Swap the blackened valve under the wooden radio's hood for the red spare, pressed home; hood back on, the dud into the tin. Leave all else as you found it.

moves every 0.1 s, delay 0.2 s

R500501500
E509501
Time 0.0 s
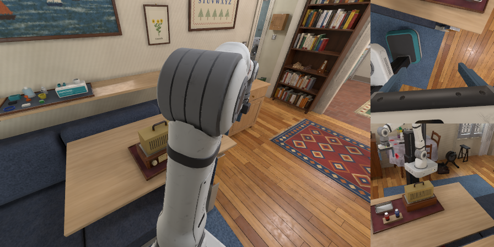C537 R550596374499600500562500579110e506522294 E449536

E533503
E566506
E599509
E622512
E632513
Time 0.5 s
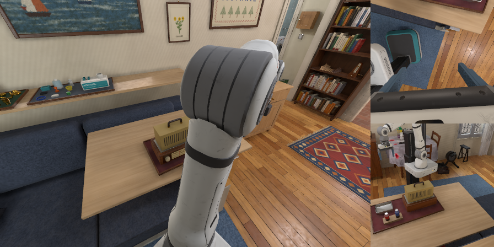C538 R581596360499600500578500563110e521522291 E462538

E626512
E605510
E571507
hold
hold
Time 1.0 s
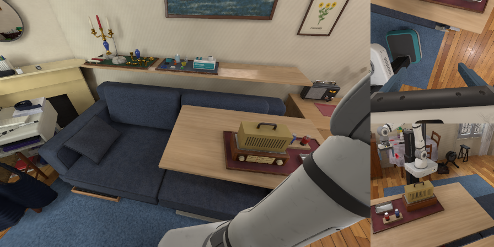C541 R641595294500600501600500510110e553520270 E495541

hold
hold
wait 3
B501500496
B504500484
B508500466
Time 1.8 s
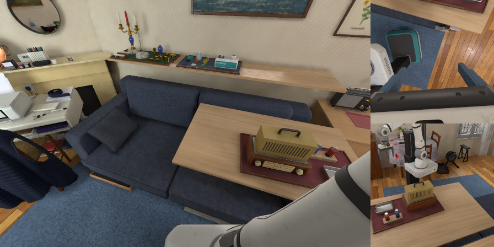C542 R646595282500600501600500501110e556520266 E500541

B511500448
R500504499 B514500430
B517499415
R501504499 B518499404
B518500400
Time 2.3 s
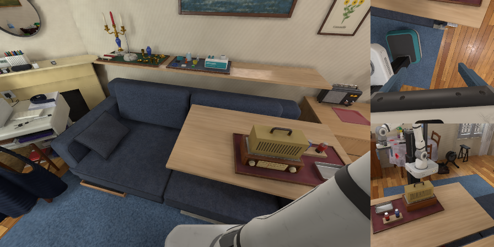C542 R646594282500600501600500501110e557520266 E500541

B516500399
B516498402
B514499412
B508501429
R497502497 B505499448
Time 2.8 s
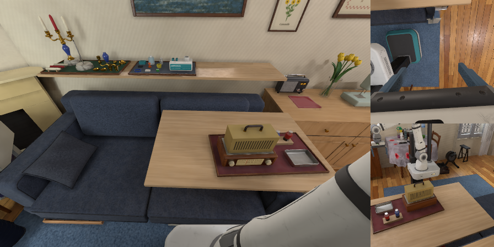C542 R646595281500600501600500501110e556520265 E500541

hold
R501506503
hold
R499503500
hold
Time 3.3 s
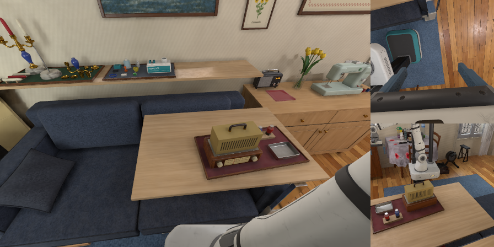C542 R646595282500600501600500501110e556520265 E500541

R500504502
hold
hold
hold
hold
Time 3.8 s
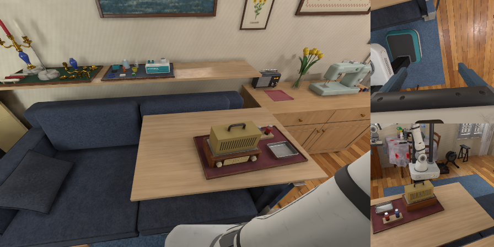C542 R646595282500600501600500501110e556520266 E500541

R497501507 B500500500
R495501516
R490502530
R487504541
R485504548
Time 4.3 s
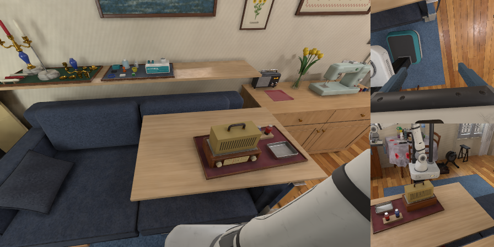C542 R644594287500600501600500501110e556520266 E500541

R484504550
R484506550
R484508550
R485513550
R486519548
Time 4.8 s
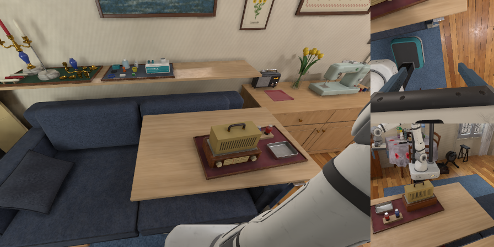C542 R635595315500600500600500501110e555520271 E500541

R487527545
R487534540
R489542533
R491548527
R494553520
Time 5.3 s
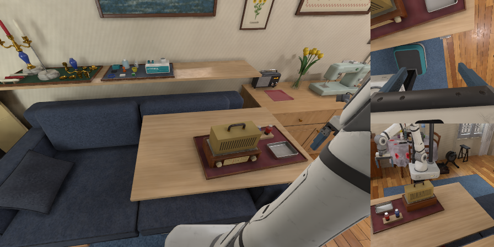C542 R628608337500600500600500501110e560523281 E500541

R495555513
R497555506
R498552502
R499543500
R500534500
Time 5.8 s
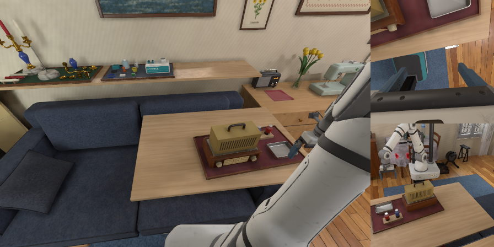C542 R626633344500600500600500501110e567526289 E500541

R501526500
R501521500
R500517500
R499514500
R499509500
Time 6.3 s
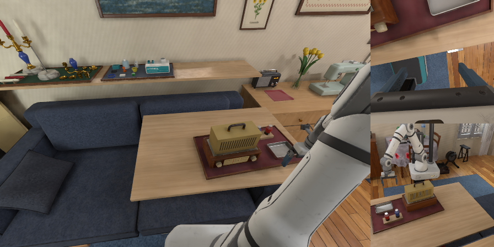C542 R626647344500600501600500501110e574531295 E500541

R500505500
hold
R501504500500500500460
R500504500500500500460
R500504500500500500460
hold
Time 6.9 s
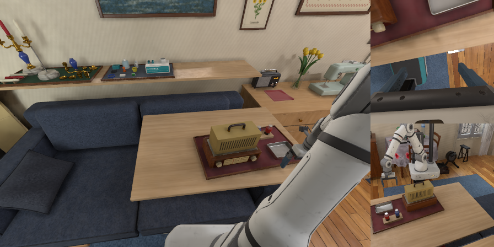C542 R625649344500600501600500501110e574531295 E500541

R500504500500500500460
R500504500500500500460
R500503500500500500460
R500503500500500500467
hold
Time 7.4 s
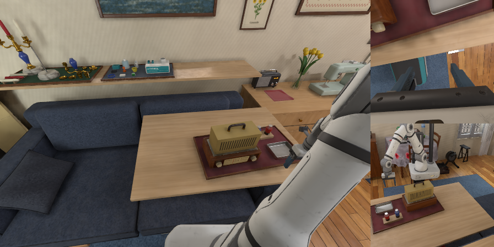C542 R625649344500600501600500501073e574531296 E500541

hold
hold
R500504500
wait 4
R500506500
R500507500
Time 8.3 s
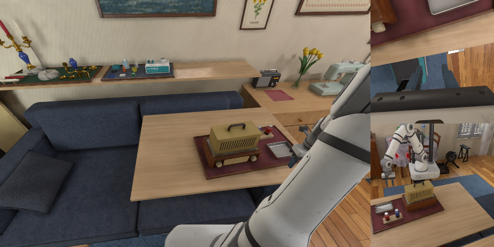C542 R625649344500600501600500501040e574531295 E500541

R500507500
hold
hold
R500502500500500500540
R500497500500500500540
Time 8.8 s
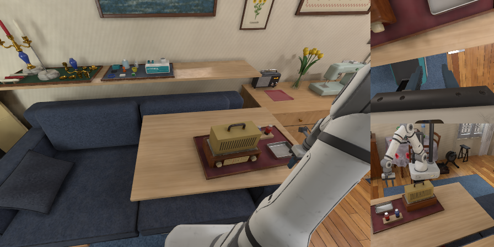C542 R625650344500600501600500501040e575531296 E500541

R500489499500500500540
R502477493500500500540
R505468485500500500540
R509467474500500500540
R511472465500500500486
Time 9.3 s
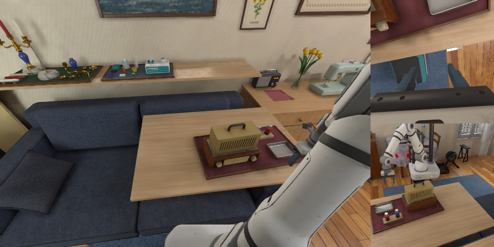C542 R627639341500600501600500501074e570528290 E500541

R513478459
R514484455
R516492453
R516498452
R516501452
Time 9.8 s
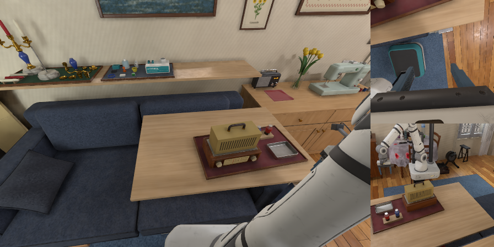C542 R634626319500600501600500501069e565523278 E500541

R516504452
R516505452
R516504452
R513504458
R511504466
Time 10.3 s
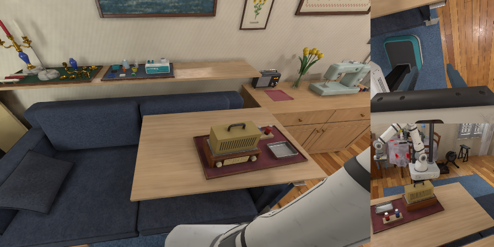C542 R641626296500600501600500501060e565522271 E500541

R508504477
R505504486
R502504494
hold
R500504500
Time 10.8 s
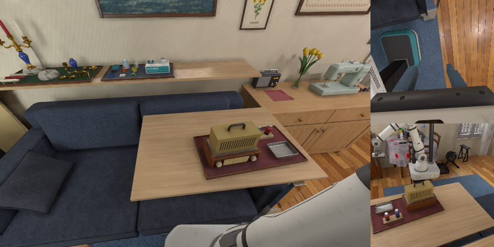C542 R646626282500600501600500501060e567523267 E500541

hold
R500504500500500500496
hold
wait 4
R500496500
R500486500
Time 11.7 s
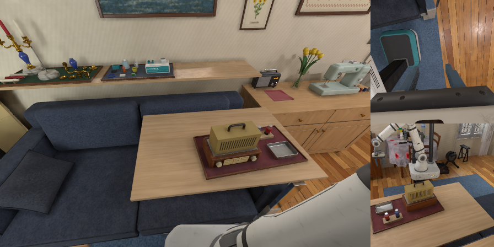C542 R646626282500600501600500501056e567523267 E500541

R499471500
R498461503500500500494
R494462516
R490470530
R486484542500500500504
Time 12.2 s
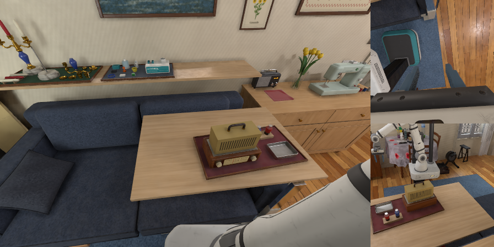C542 R646613282500600501600500501056e561521266 E500541

R484496549
R484502552
R484505552
R484507552
R484509553
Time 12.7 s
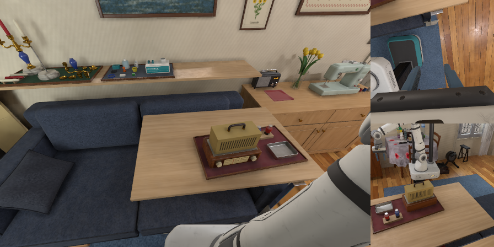C542 R638603307501600500600499501050e556520271 E500541

R484512552
R484515550
R485515544
R488514537
R492512525
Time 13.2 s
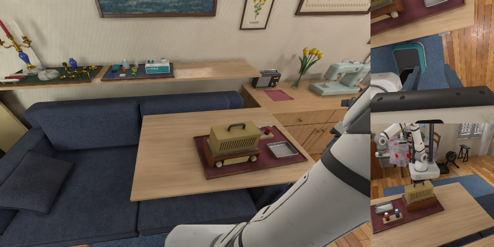C542 R629607334500600500600500501050e560522280 E500541

R495509515
R498506507
hold
R500504500
hold
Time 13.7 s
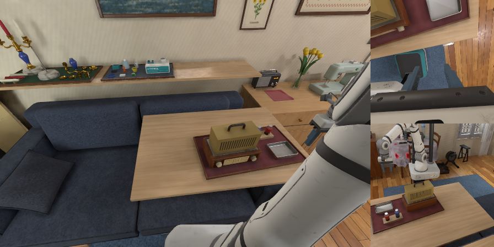C542 R625610344500600501600500501050e561523283 E500541

R498504499500500500540
R492504498500500500540
R483503496500500500540
R468503494500500500540
R456504491500500500540
R449504489500500501540
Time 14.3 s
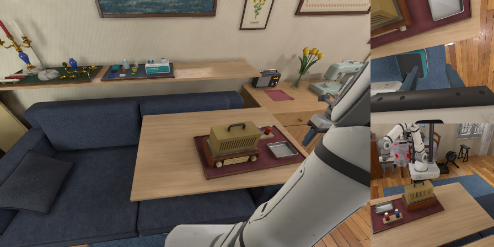C542 R620610343500600501600500501065e556522280 E500541

R447503489500500501532
R446504490
R445504490
R446504489
R447504489
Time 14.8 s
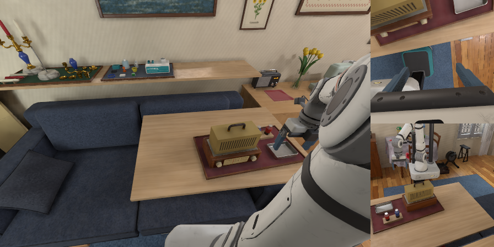C542 R592610337500600501600500501109e540518265 E500541

R446507489
R447512489
R451522490
R456532492
R464542493
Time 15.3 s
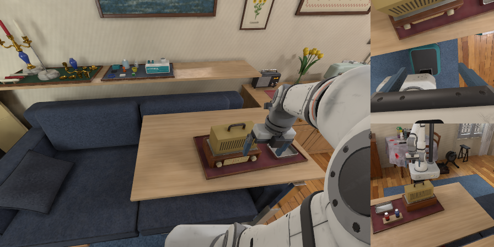C542 R567611332501600501600499501110e534519252 E500541

R473549495
R482554497
R488553498
R494535499
R498514499
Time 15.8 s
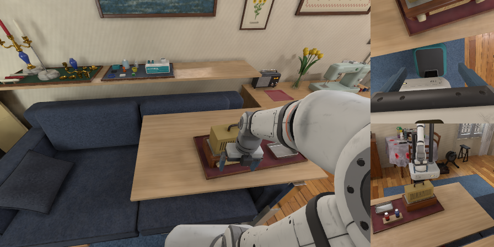C542 R549635328500600501600500501110e538518259 E500541

hold
hold
R500504501
hold
R500504501
